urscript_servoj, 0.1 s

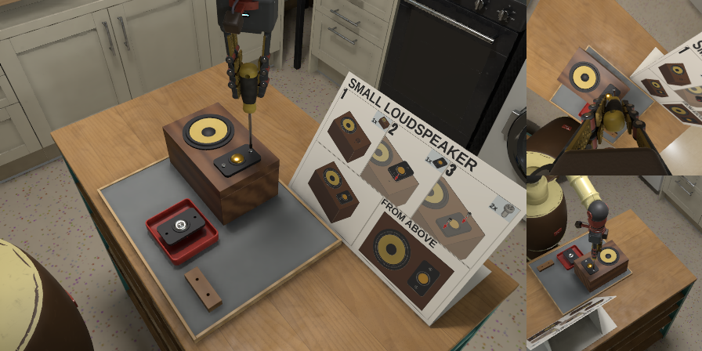R joints 14 13 20 77 0 70 -43, 627 -152 305, -1 0 -100, 47 -88 0, 31. Torso joints 255. Camera 120 -608 803, 52 43 -74, 64 -77 0
servoj([0.2510, 0.2316, 0.3489, 1.3398, -0.0008, 1.2219, -0.7447])
rq_move(196)
set_torso([0.255])

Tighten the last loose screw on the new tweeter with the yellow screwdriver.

servoj([0.2519, 0.2244, 0.3522, 1.3478, 0.0051, 1.2142, -1.2622])
rq_move(214)
